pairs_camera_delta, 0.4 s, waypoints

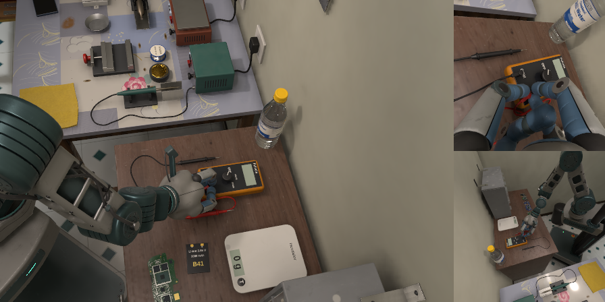R -50 89 939, 44 -7 89, 69 67 -29, 4, tips 0 -12 158, 18 0 158, 0 11 159, 23 0 98. Camera 923, 8 -47 -88

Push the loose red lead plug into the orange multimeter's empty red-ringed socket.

position x=-1 y=+4 z=+6 rotation rx=-0.2 ry=-0.2 rz=+0.2 grip=-4 thumb thumb_x=+0 thumb_y=+4 thumb_z=-3 index index_x=+0 index_y=+0 index_z=+0 middle middle_x=+0 middle_y=-7 middle_z=-5 ring ring_x=+0 ring_y=+0 ring_z=+0
